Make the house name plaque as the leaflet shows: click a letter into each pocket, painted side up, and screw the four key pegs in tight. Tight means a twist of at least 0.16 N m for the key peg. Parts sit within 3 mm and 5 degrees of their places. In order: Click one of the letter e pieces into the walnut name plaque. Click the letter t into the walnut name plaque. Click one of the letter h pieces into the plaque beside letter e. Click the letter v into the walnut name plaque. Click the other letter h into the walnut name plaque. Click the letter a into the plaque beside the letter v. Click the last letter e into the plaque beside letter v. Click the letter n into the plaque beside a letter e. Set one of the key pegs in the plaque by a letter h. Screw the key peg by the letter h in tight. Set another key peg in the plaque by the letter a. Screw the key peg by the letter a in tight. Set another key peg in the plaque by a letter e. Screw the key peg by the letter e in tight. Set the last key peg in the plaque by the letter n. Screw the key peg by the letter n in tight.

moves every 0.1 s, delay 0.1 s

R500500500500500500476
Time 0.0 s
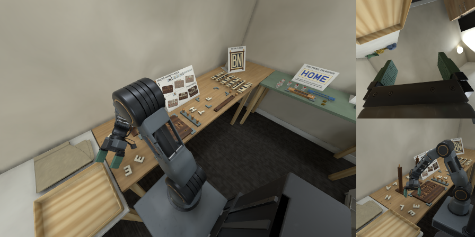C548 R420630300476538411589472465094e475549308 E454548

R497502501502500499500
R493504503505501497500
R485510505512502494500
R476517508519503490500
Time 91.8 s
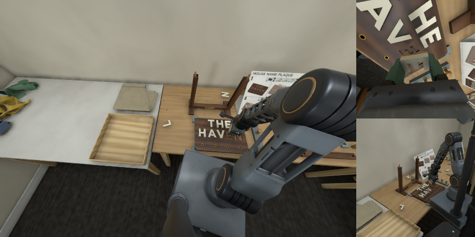C560 R581666326507599515533483593055e562542282 E517560

R501525496490484504500
R499515498494490503500
R499506499
R500502500499499500500
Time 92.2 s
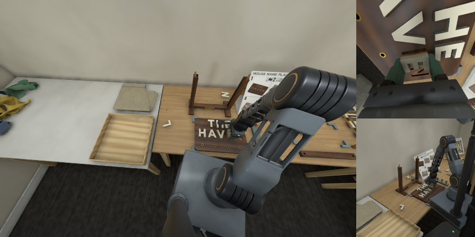C560 R582677324500600501508499600055e568550293 E517560

hold
hold
R500502500
R501504500
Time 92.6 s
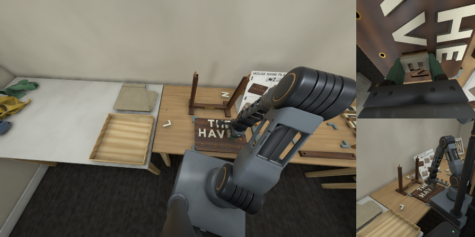C560 R582678325500600500507500600055e568551294 E517560

R501505500
R500505500
R500504500
R500504500
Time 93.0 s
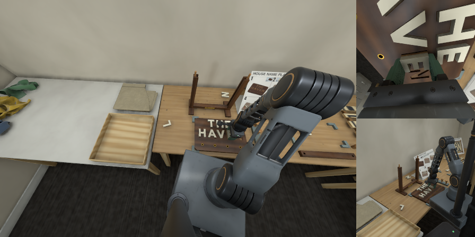C560 R582680325500600500508500600055e569552296 E517560

R500505500
R500506500
R500504500
hold
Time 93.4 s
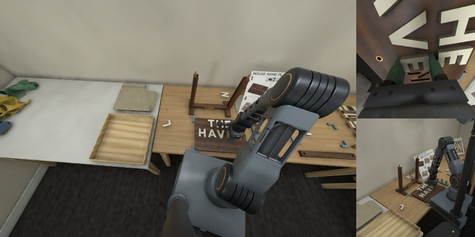C560 R583681325500600500508500600055e570553297 E517560

R500502500
R500500500
R500499500
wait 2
R500500500
R500501500499500500514
R500502500499500500508
hold
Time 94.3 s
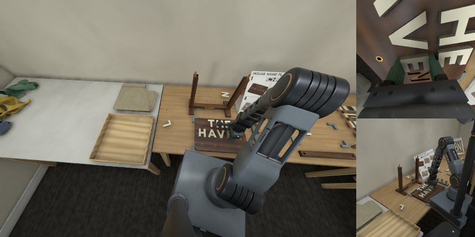C560 R582681325500600500508500600055e569553297 E517560

hold
R500498500
R500491500
R500482501501502500500
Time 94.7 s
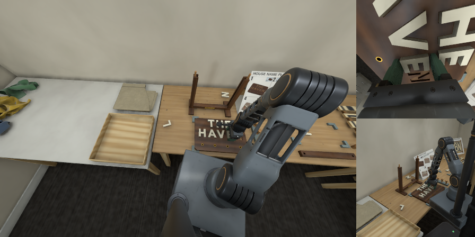C560 R582681324500600499508501600063e569552296 E517560

R500468504504509498500
R500456510508518497512
R499448515510523498500
R499445518511526499500
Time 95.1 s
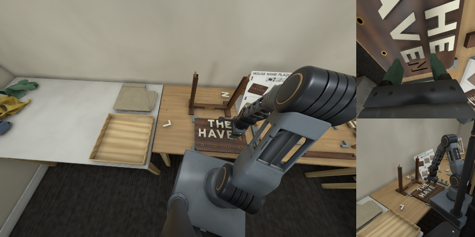C560 R582666327503600507525492596063e562542282 E517560

R500443521512527500500
R499442522513526500500
R499442522513526502500
R499443522514526504500
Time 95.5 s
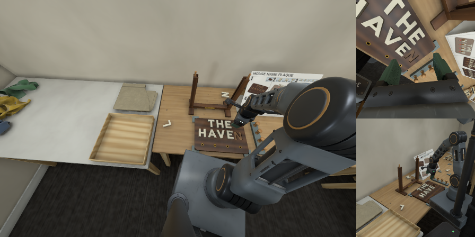C560 R582644335509597521556478580075e554536269 E517560

R499443523515525505500
R499443523515525506500
R499443523515524507500
R499444523515523508500
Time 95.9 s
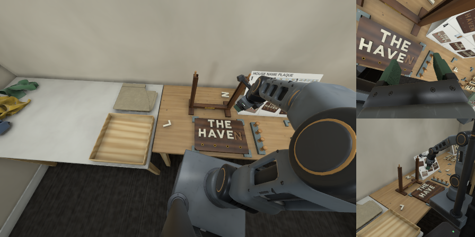C560 R581616345514591539585469542075e548534253 E517560

R498447522514522509500
R498451519513519509500
R499464514510513507500
R500478509506508504500
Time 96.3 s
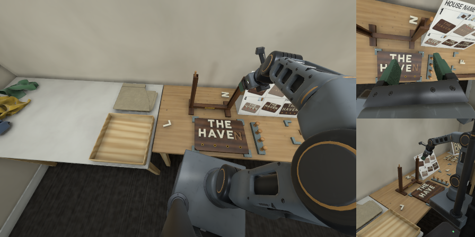C560 R580596353517584551596474512075e546534250 E517560

R500491505503504502500
hold
R500500500
hold
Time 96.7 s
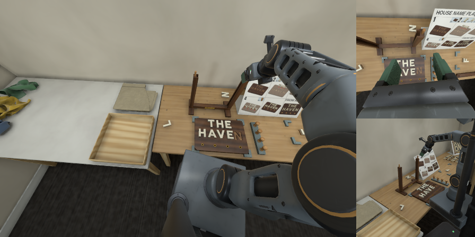C560 R580590355517582555597478503075e546534249 E517560

hold
B507500500
B520500500
B534500500
B546500500
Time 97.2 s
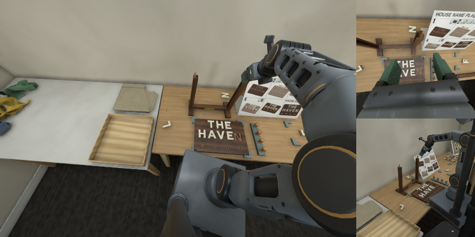C560 R580590355517582555597477503075e547534252 E517560

B554500500
B560500500
B562500500
B559500500
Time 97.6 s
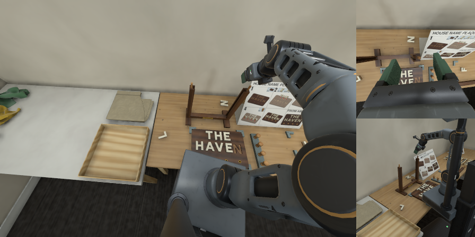C560 R580590355517582555597477503075e546534249 E517560

B553500501
B545500501
B533500500
B519500500
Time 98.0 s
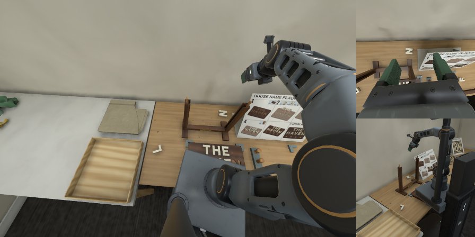C560 R580591355517582555597478503075e546534249 E517560

hold
hold
hold
hold
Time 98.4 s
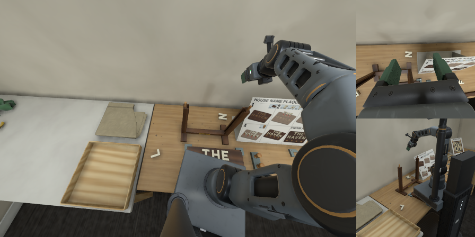C560 R580590355517582555597478503075e546534249 E517560

E499500
E485500
E458500
E423500
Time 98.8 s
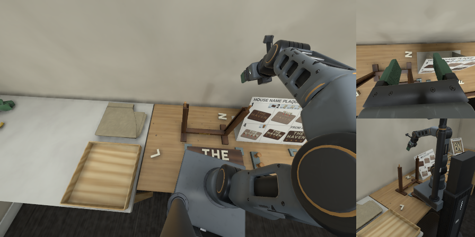C560 R579590356516582555597478504075e546534250 E516560

E393500
E375500
E373500
E388500
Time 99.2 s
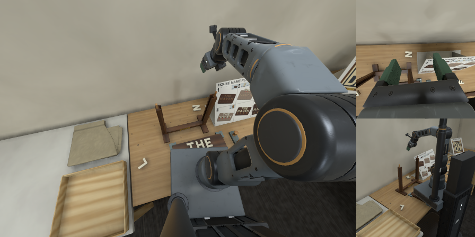C560 R526590378494582557588478541075e537534267 E493560

E417500
hold
hold
hold
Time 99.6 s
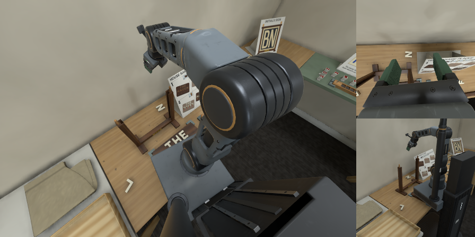C560 R467590377472582550565478573075e521534279 E470560

hold
hold
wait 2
R497505497498501500500
R494513494496502501500
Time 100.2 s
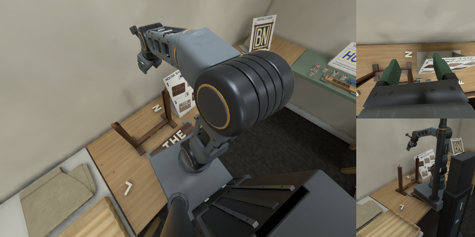C560 R464590376471582550563478574075e519534280 E469560

R490526490493503501500
R486538488491504500500
R485548488489505500500
R485555489487507499500
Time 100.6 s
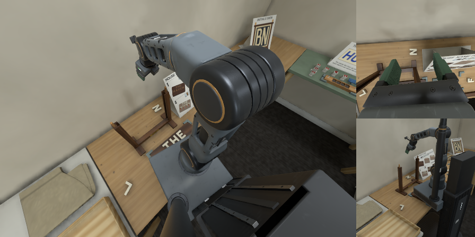C560 R459604372473587541567486573075e516534286 E469560

R489559492487508498500
R491560496488508497500
R495560501489508496500
R498560504489508496500
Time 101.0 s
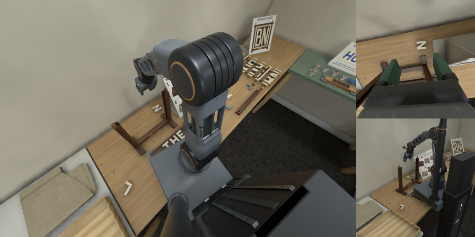C560 R454629369481594527575497566075e505538301 E469560

R502559508489508496500
R505559510490509495500
R507557513490509494500
R508556514490509494500
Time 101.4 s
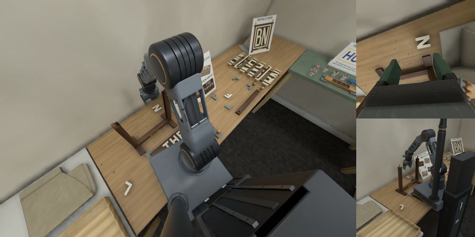C560 R455652372489598515582500557075e496545314 E469560

R508552513491508495500
R507544511493507496500
R505531507495505497500
R503519503497503498500
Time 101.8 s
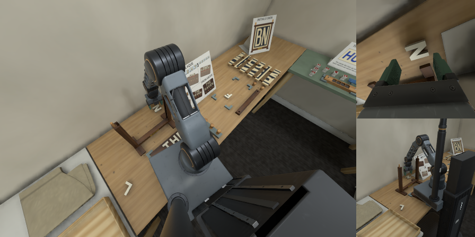C560 R458676378498600501589501546075e487562333 E469560

R501509501
hold
hold
hold
